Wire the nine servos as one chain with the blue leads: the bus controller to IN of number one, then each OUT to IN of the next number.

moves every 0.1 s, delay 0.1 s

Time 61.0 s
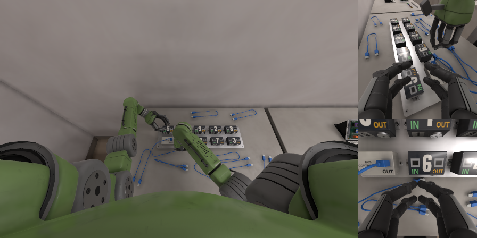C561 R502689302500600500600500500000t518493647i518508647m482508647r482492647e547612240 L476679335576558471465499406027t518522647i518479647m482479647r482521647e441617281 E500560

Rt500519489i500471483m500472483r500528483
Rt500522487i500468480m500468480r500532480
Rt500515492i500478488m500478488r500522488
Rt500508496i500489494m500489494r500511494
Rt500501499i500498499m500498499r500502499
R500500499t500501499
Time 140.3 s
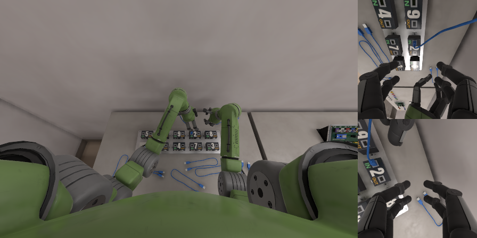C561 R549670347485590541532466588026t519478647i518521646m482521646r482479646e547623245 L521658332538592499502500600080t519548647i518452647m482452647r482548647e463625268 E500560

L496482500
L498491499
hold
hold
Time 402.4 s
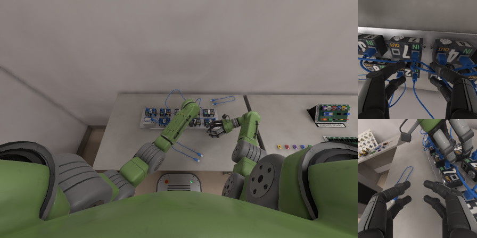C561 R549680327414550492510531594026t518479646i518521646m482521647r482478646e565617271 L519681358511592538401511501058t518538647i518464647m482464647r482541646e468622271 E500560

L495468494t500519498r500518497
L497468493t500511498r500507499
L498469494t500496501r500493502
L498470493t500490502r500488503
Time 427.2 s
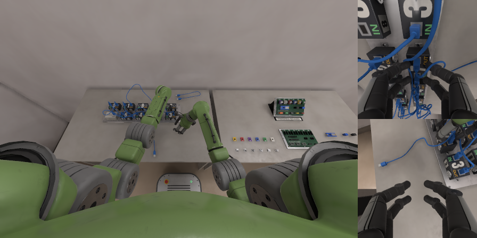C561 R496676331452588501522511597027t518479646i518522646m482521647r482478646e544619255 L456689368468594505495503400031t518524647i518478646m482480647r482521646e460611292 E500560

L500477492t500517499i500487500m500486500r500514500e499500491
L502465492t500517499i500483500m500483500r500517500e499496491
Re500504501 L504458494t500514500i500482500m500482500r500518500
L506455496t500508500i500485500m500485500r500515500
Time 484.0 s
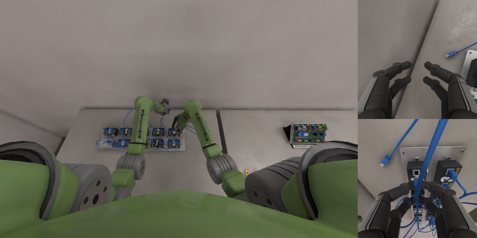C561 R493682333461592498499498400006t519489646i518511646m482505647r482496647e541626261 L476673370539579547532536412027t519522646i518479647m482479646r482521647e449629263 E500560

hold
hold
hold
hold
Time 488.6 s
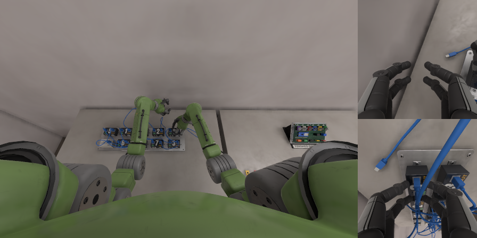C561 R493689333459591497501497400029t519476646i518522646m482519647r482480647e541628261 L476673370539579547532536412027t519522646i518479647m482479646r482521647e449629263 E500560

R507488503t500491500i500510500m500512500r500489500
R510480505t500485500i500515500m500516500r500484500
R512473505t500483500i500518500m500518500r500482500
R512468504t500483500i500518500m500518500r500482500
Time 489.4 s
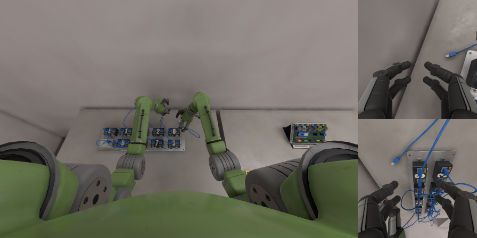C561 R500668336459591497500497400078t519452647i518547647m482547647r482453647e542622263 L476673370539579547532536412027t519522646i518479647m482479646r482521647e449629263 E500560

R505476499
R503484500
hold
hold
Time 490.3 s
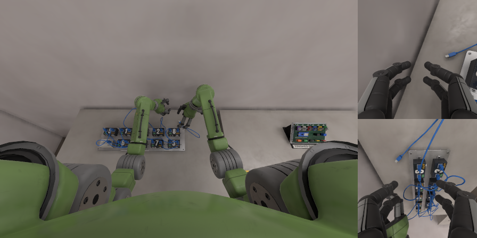C561 R502659337460591497499496400078t519453647i518547647m482547647r482452646e542618265 L476672369539580546533534412027t519522646i518479647m482479646r482521647e449629264 E500560

R492516527494520489500t500511500i500488500m500488500r500512500 L494483489483487492500
R492520529494523488500t500511500i500488500m500488500r500512500 L492483486480485491500
R493524526495523488500t500512500i500488500m500488500r500512500 L490485483479484491500
R495528520497523488500t500512500i500488500m500488500r500512500 L489486481479484492500
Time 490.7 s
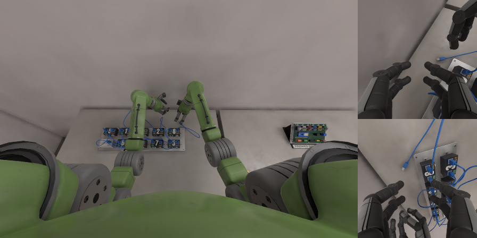C561 R500666348472596497471488405052t519466647i518534647m482535646r482466646e537615276 L474666365541585534552509415027t519522646i518479647m482479646r482521647e448624267 E500560

R497531515498524488500t500504499i500495499m500495499r500505499 L489487480479484493500e496487509
R498533511499524489500t500514496i500480494m500480494r500520494 L489488480478484495500e496487510
R499534509500524489500t500502500i500497500m500497500r500503500 L489489481478483495500
R500535507501521490500t500507498i500490497m500491498r500509498 L489490482479483496500
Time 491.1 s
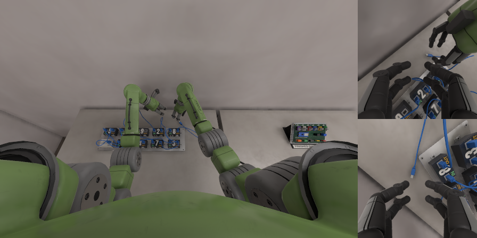C561 R499680356488599498439491421027t519478646i518522645m482522645r482479645e532614285 L469661356543588518571479432027t519522646i518479647m482479646r482521647e447619269 E500560

R500534505501517492500t500496502i500506503m500505503r500494503 L488492481478483497500
R500525501501510495500 L488493481478483498500
R501515499502504498500 L490493482479484498500
R501507498 L493495487484488499500
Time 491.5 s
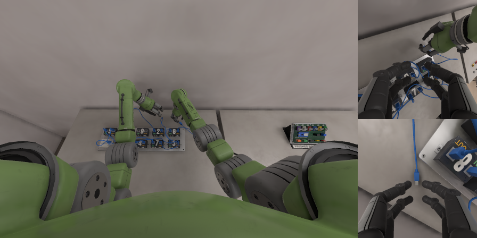C561 R499694359500600498421499438022t519480646i518519646m482519646r482481646e527614289 L464658348545589501583459463027t519522646i518479647m482479646r482521647e445612271 E500560

R501502499t500499500 L497497493490493500500
R501500499r500499500 L499498496495497500500
L499498497
hold
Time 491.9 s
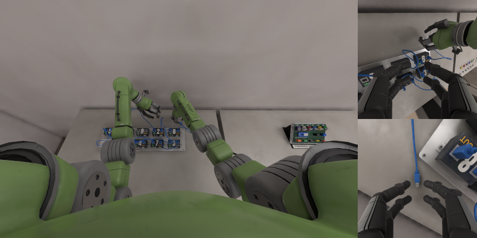C561 R499696359500600500421500439026t519479647i518521647m482521647r482479646e527615289 L462656345546588492586453481027t519522646i518479647m482479646r482521647e444607273 E500560

L500499498
hold
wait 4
R501500499
hold
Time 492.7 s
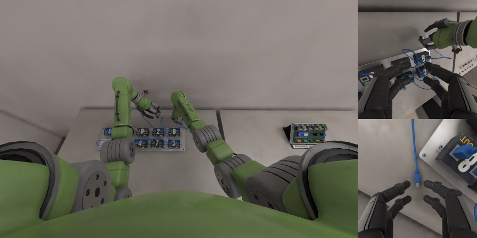C561 R499696359500600500421500439026t519478646i518521647m482521647r482478647e527615289 L461656344547588492586453481027t519522646i518479647m482479646r482521647e444607273 E500560

hold
R501499499
hold
R501500499
R501504499501500501500
R501509499502500502500
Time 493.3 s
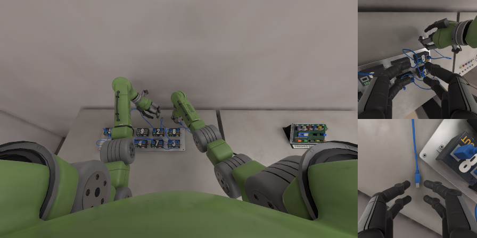C561 R499696359500600500421500439026t519478646i518521647m482521647r482478647e527615289 L461656344547588492586453481027t519522646i518479647m482479646r482521647e444607273 E500560

R500513499
R500513499
R501510499
R501506499
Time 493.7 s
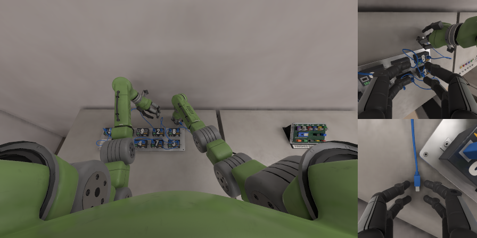C561 R499702359499600502421500439026t519478646i518521647m482521647r482478647e527617289 L461656344547588492586453481027t519522646i518479647m482479646r482521647e444607273 E500560

R500502499
hold
Rt500503500i500497500m500497500r500503500
Rt500505500i500495500m500495500r500505500
R501500499
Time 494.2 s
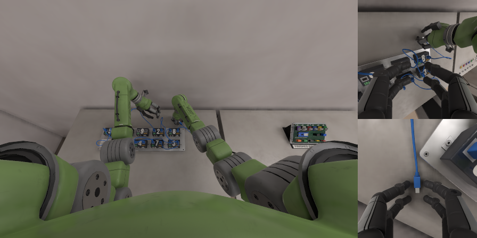C561 R499703359499600502421500439025t519479646i518520647m482521647r482479646e527617289 L461656344547588492586453481027t519522646i518479647m482479646r482521647e444607273 E500560

Rt500505500i500495500m500495500r500505500
Rt500505500i500495500m500495500r500505500
Rt500505500i500495500m500495500r500505500
Rt500505500i500495500m500495500r500505500
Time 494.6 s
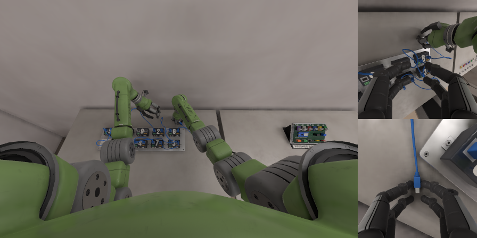C561 R499703359499600502421500439012t519486647i518515647m482514647r482486647e527617289 L461656344547588492586453481027t519522646i518479647m482479646r482521647e444607273 E500560

Rt499500500i500499500m500495500r500505500
Rt500499500m500495500r500505500
Rm500495500r500505500
Rm500495500r500505500
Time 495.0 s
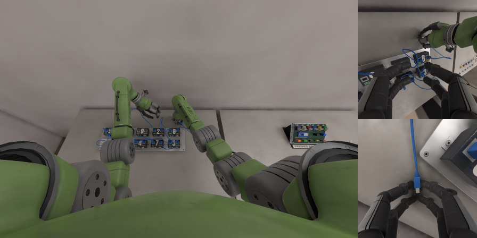C561 R499703359499600502421500439011t518487647i518514647m482508647r482491647e527617289 L461656345547588492586453481027t519522646i518479647m482479646r482521647e444607273 E500560

Rt500507497i500490496m500492496r500508496
Rt500519491i500474487m500476485r500524486
Rt500529484i500461475m500463472r500536473
Rt500530481i500459471m500461469r500539469
Ri500459471m500462470r500538470
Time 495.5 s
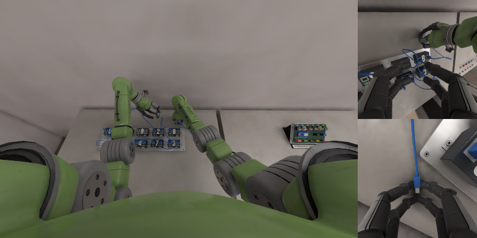C561 R499703359499600502421500439006t518489646i518512646m482504645r482495645e527617289 L461656344547588492586453481027t519522646i518479647m482479646r482521647e444607273 E500560

Rt500529482
hold
hold
R501489499500501501500
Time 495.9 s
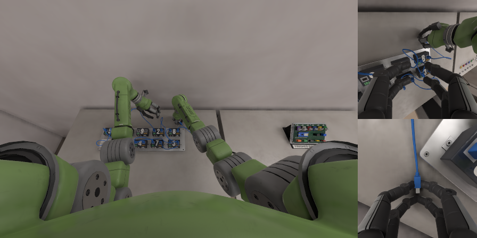C561 R499703359499600502421500439006t518490645i518512646m482504645r482495645e527617289 L461656344547588492586453481027t519522646i518479647m482479646r482521647e444607273 E500560

R501479499501503502500
R502480500501508504500
R504487499500514507500
R506488500499519511500
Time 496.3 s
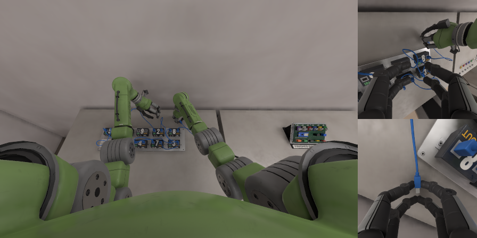C561 R499697359494600503416497446006t518490645i518512646m482504645r482495645e529617287 L462656344547588492586453481027t519522646i518479647m482479646r482521647e444607273 E500560

R507487501499523513500
R508486501498524513500
R508486500497524514500
R509486499496524514500
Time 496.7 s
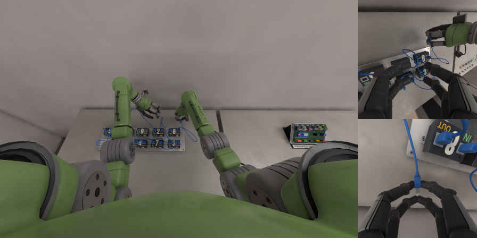C561 R501691360477597506405479478006t518490645i518512646m482504645r482495645e535618282 L461656344547588492586453481027t519522646i518479647m482479646r482521647e444607273 E500560

R509487499495523514500
R508488499493523515500
R508489499492523515500
R509490498492522515500
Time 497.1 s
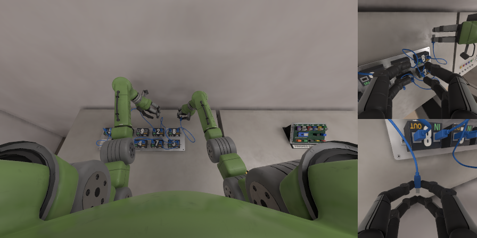C561 R504685360459591510410458514006t518490645i518512646m482504645r482495645e541619278 L461656345547588492586453481027t519522646i518479647m482479646r482521647e444607273 E500560

R509489498491521515500
R508489497490520516500
R507490497489520516500
R507491497487519516500
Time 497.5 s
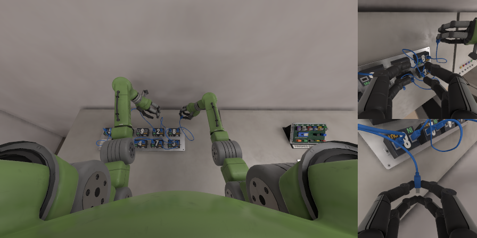C561 R507681359443581513432444547006t518490645i518512646m482504645r482495645e545619275 L461656345547588492586453481027t519522646i518479647m482479646r482521647e443607273 E500560

R507491497486518516500
R507491497486518516500 L503500499
R506491496486517516500 L509501498
R505491497485515516500 L524502498
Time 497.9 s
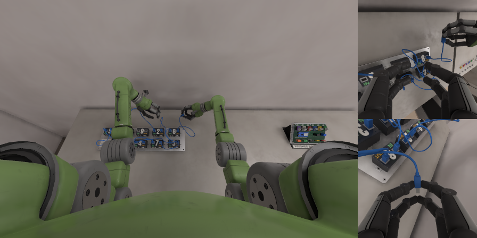C561 R509677359430570516459443571006t518490645i518512646m482504645r482495645e549619273 L462656345547588492586453481027t519522646i518479647m482479646r482521647e444607273 E500560

R504492496485514515500 L540504499
R504492497486512514500 L550506499
R504493496487510513500 L553506499500500500500
R503493497489508511500 L553506499
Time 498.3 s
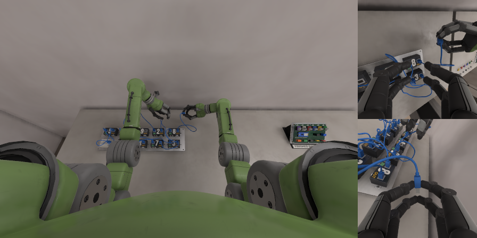C561 R511673358419555518491457590006t518490645i518512646m482504645r482495645e551618272 L480658344546588491586453481027t519522646i518479647m482479646r482521647e448608272 E500560

R501495497491506508500 L551506499500500500500
R500497498495504504500 L540504499
R500499499499501502500 L526502498
R499499499 L513500498
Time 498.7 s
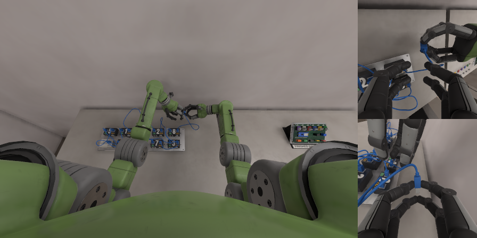C561 R511671357415549519502466594006t518490645i518512646m482504645r482495645e552617272 L499661344545589491587454481027t519521646i518479647m482479646r482521647e454609274 E500560

L504500499
Lt500501501
hold
hold
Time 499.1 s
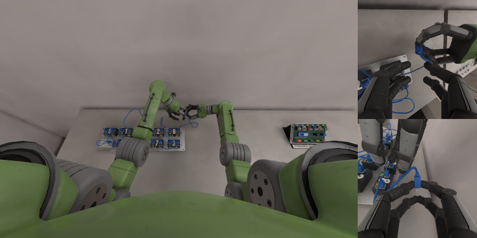C561 R512671357414548519502466594006t518490645i518512646m482504645r482495645e552618272 L501661344546588491586453481026t519521646i518479647m482479646r482521647e456609274 E500560

hold
hold
Lt500502500
hold
R499499499
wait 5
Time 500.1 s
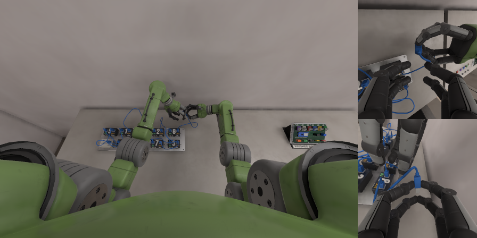C561 R511671357414548519502466594006t518490645i518512646m482504645r482495645e552618272 L501661344546588491586453481027t519522646i518479647m482479646r482521647e455609274 E500560

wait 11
Lt499501501
hold
hold
hold
Lt501500500
hold
hold
hold
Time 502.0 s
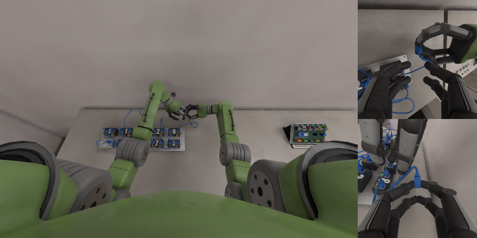C561 R511671357414548519502466594006t518490645i518512646m482504645r482495645e552618272 L501661344546588491586453481027t518522647i518479647m482479646r482521647e455609274 E500560

hold
L500499500500499500500
L504501504499497502500t500500499
L508504509499496503500
L509505511500497502500
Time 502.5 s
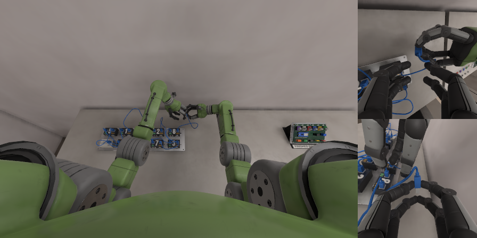C561 R511671357415548519502466594006t518490645i518512646m482504645r482495645e552618272 L503662346545589492588455484027t518521647i518479647m482479646r482521647e456609275 E500560

L507507511
R499499498 L505506509
L503504507
Lt501502501
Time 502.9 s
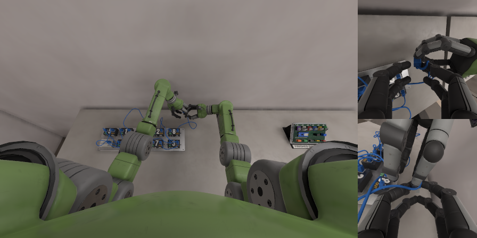C561 R511671357415548519502466594006t518490645i518512646m482504645r482495645e552618272 L505664350544590492588456485025t518520645i518479647m482479646r482521647e458609279 E500560

Lt501503502e501506504
Le501507503
Lt500501502i500503500m500502501r500496500
Lt500496501i500506500m500504501r500494500
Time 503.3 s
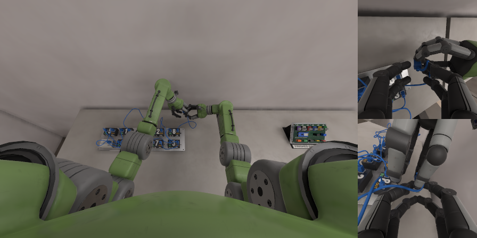C561 R511671357414548519502466594006t518490645i518512646m482504645r482495645e552618272 L505664351544590493588456485026t519520646i518479647m482479646r482521647e458610281 E500560

Lt500501500m500505500
L500501499t500502500i500506500m500506500r500494500
Li500506499m500506499r500494499
Li500506500m500506500r500494500
